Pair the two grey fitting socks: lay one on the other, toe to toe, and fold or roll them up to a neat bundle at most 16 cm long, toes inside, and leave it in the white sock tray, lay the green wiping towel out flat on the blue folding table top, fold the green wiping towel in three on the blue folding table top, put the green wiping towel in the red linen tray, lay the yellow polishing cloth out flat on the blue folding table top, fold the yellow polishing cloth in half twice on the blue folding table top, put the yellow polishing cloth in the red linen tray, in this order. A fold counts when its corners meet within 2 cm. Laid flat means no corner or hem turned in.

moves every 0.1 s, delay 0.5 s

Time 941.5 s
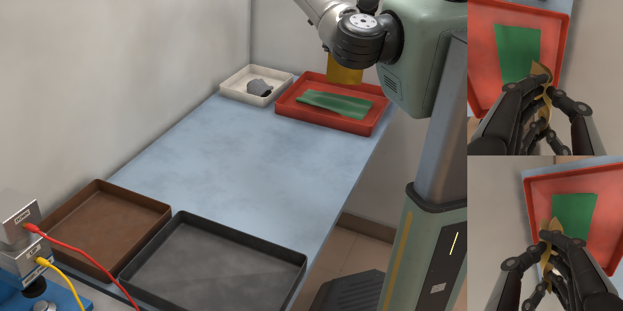C535 R617681677510595530455531417001t500494645i523499644m500513649r477503647e678593645 L593682689519595525546469583001t500510646i523497646m500491648r477498646e543597608

hold
hold
hold
hold
hold
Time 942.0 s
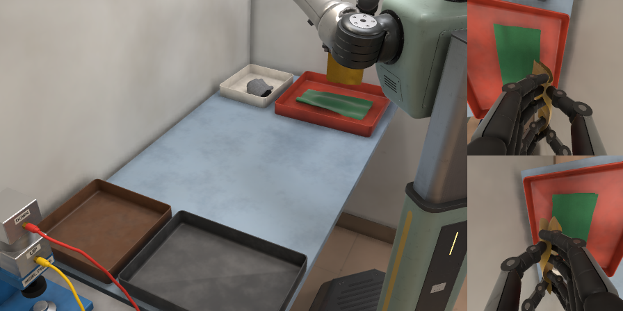C535 R617681677510595530455531417001t500494645i523499644m500513649r477503647e678593645 L593682689519595525546469583001t500510646i523497646m500491648r477498646e543597608

hold
hold
hold
hold
hold
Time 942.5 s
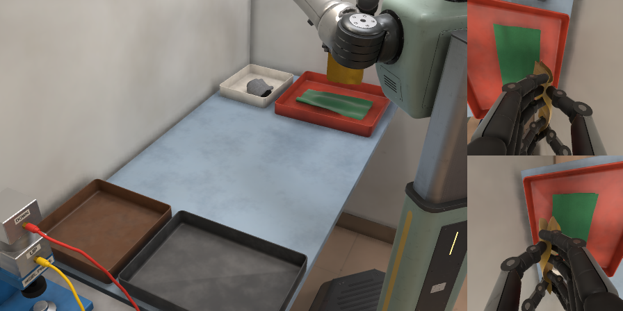C535 R617681677510595530455531417001t500494645i523499644m500513649r477503647e678593645 L593682689519595525546469583001t500510646i523497646m500491648r477498646e543597608

R501501500 L501501500
R502503502e498498499 L502502502
R503505503 L503504503
R503505504e497497499 L503505504
R503506505 L503506505
